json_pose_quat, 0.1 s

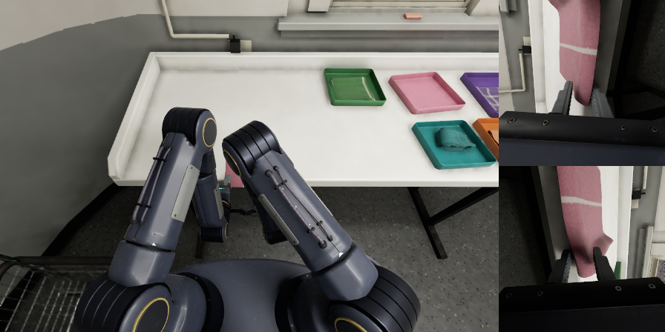R 470 -55 9, 92 10 -37, 37 0 93, 33. L 470 77 5, 92 -11 -38, -38 1 -92, 27. Base. Head 0 56. Camera 44 1 749, 56 0 -83, 0 -100 0
{"right": {"position": [0.470, -0.055, 0.009], "rotation": [0.366, 0.565, 0.605, 0.426], "gripper": 0.033}, "left": {"position": [0.470, 0.077, 0.005], "rotation": [0.362, -0.564, 0.610, -0.423], "gripper": 0.027}, "base": [0.000, 0.000, 0.000], "head": [0.001, 0.979]}

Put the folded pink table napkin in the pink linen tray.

{"right": {"position": [0.466, -0.055, 0.008], "gripper": 0.025}, "left": {"position": [0.467, 0.077, 0.009], "gripper": 0.019}, "head": [0.000, 0.979]}
